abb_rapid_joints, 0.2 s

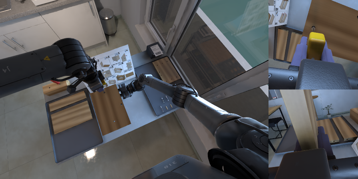R joints 36 13 -60 40 -51 53 -1, 468 39 207, 2 100 1, 100 -2 0, 20. L joints 112 14 -120 101 -62 16 92, 467 58 411, 1 0 -100, -99 -11 -1, 26. Torso joints 655. Base. Camera 209 -21 960, 30 -13 -94, -40 -92 0
T_ROB_R: MoveAbsJ [35.6,13.1,-60.1,40.1,-50.9,53.3,-1.5], vmax, fine, tool0;
T_ROB_R: g_MoveTo 20.2;
T_ROB_L: MoveAbsJ [112.3,14.1,-119.6,101.3,-62.4,16.1,92.0], vmax, fine, tool0;
T_ROB_L: g_MoveTo 25.5;
Set_torso [654.8];
Set_base [0.0,0.0,0.0];

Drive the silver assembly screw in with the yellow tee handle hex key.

T_ROB_R: MoveAbsJ [36.4,13.0,-61.4,39.5,-51.4,54.0,-1.4], vmax, fine, tool0;
T_ROB_R: g_MoveTo 0.3;
T_ROB_L: MoveAbsJ [112.6,13.6,-120.8,101.7,-61.1,16.4,82.8], vmax, fine, tool0;
T_ROB_L: g_MoveTo 0.0;
Set_base [-0.1,-0.1,0.0];
